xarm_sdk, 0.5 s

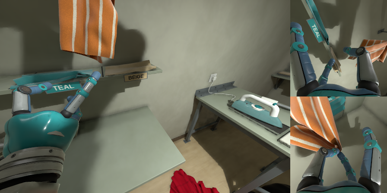R 475 -10 1478, 67 49 -56, 45 33 83, 0, tips 0 -7 121, 76 0 122, 0 4 119, -76 0 122. L 393 94 1180, 97 3 23, -22 46 86, 34, tips 0 24 123, 96 0 109, 0 -23 123, -96 0 109. Base. Head -18 32. Camera 161 -28 1290, 81 -26 -53, -31 -95 0
right.set_servo_cartesian([474.8, -9.7, 1478.2, 124.0, 0.3, 126.3])
right.set_gripper_position(0)
right.move_thumb(0.0, -7.1, 120.9)
right.move_index(75.6, 0.0, 121.5)
right.move_middle(0.0, 4.4, 118.7)
right.move_ring(-75.6, 0.0, 121.7)
left.set_servo_cartesian([392.9, 94.1, 1180.4, 74.9, 27.0, 85.1])
left.set_gripper_position(231)
left.move_thumb(0.0, 24.4, 122.7)
left.move_index(96.0, 0.0, 108.5)
left.move_middle(0.0, -23.4, 123.2)
left.move_ring(-96.1, 0.0, 108.5)
base.move(0.0, 0.0, 0.0)
head.move(-18.0, 32.0)

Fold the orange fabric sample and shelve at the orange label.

right.set_servo_cartesian([472.5, 17.0, 1478.5, 124.1, 0.2, 123.8])
right.move_thumb(0.0, 15.8, 102.2)
right.move_index(76.4, 0.0, 121.0)
right.move_middle(0.0, -23.6, 93.3)
right.move_ring(-75.5, 0.0, 122.1)
left.set_servo_cartesian([396.1, 82.8, 1194.8, 62.6, 13.7, 92.4])
left.set_gripper_position(226)
left.move_thumb(0.0, 23.4, 123.7)
left.move_index(97.0, 0.0, 108.5)
left.move_middle(0.0, -23.1, 123.1)
left.move_ring(-97.1, 0.0, 108.5)
base.move(-0.1, 0.0, 0.0)
head.move(-18.0, 31.9)
